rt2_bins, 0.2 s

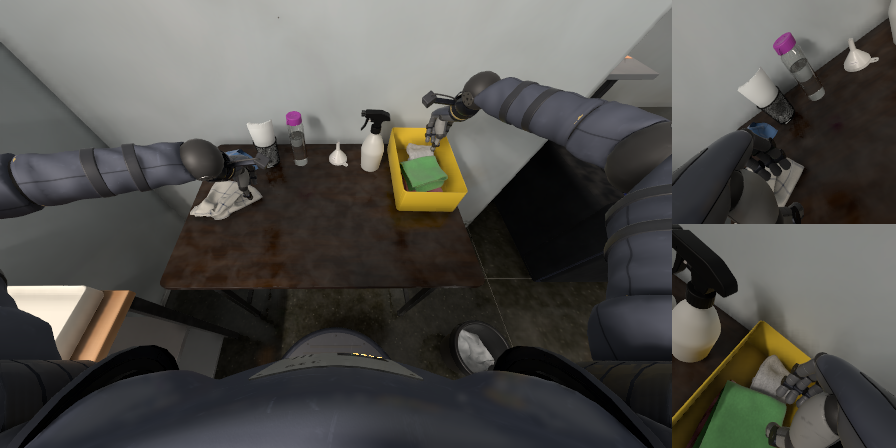R 719 -302 842, -7 0 -100, 100 0 -7, 30, tips 15 24 124, 21 69 125, 4 69 125, -12 70 122, -28 71 109. L 544 240 823, 0 0 -100, -100 -9 0, 40, tips 15 -19 124, 21 -74 125, 4 -74 125, -13 -75 122, -27 -76 110. Base. Head 0 57. Camera 120 0 1299, 54 0 -84, 0 -100 0

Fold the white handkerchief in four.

0 128 128 128 128 128 128 174 128 128 128 128 128 128 128 128 128 128 128 128 128 128 128 128 128 128 128 128 129 149 128 128 128 128 128 128 128 128 128 128 128 128 128 128 128 128 128 128 128 128
